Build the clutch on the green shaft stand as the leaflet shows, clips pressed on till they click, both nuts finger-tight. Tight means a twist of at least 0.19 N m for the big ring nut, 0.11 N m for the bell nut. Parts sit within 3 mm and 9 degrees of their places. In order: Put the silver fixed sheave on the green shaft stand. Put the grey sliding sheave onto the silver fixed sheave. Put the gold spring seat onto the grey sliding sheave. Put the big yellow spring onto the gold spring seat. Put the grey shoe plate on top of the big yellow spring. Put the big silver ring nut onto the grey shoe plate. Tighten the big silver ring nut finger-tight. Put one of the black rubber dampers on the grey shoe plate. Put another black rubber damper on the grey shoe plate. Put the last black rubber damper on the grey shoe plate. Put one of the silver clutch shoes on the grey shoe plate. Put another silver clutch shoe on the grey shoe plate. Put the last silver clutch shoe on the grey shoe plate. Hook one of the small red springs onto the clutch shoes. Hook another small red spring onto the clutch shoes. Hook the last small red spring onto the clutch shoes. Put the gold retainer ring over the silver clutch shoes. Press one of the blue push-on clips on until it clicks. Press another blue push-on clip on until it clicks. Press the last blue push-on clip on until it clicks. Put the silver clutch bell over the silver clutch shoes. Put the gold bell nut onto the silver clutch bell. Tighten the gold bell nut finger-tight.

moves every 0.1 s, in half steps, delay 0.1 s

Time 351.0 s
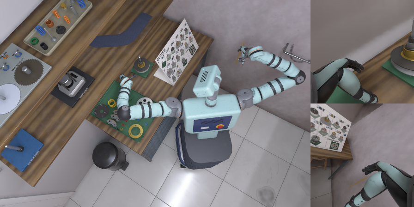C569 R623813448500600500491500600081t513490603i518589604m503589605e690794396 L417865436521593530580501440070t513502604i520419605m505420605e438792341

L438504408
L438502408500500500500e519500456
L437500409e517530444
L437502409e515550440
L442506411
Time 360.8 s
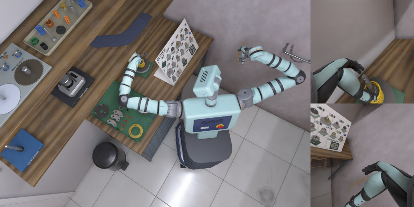C569 R623813448500600500491500600081t513490603i518589604m503589605e690794396 L446844475529593523562500422064t513499605i520423606m505422605e430818375

L458508452494506502500t500489500i500511500m500512500e495508459
L446526439494510500500t500489500i500511500m500512500e495494442
L445546436494510500500t500490500i500511500m500511500e496518441
L444560434492510501500t500491500i500505500m500505500e498544451
L446562438490510502500t500497500i500505500m500504500e501550454
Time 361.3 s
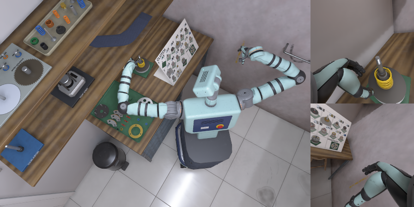C569 R623813448500600500491500600081t513490603i518589604m503589605e690794396 L433852462530594517556497417036t513486605i520437606m505438605e429823360

L450554442490512502500t500497500e504546466
L453542445489514504500t500496499i500504499m500504499
L447526437486518508500t500499500i500501500m500501500
L437508428484520508500t500499500
L432502424481522507500
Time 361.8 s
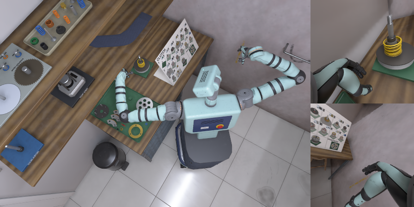C569 R623813448500600500491500600081t513490603i518589604m503589605e690794396 L417865445528596503544490411028t513481605i520441605m505441605e430831351

L431502422481524507500
L432500424481524507500
L432500424482524509500
L431500422482524509500
L433502421482522509500
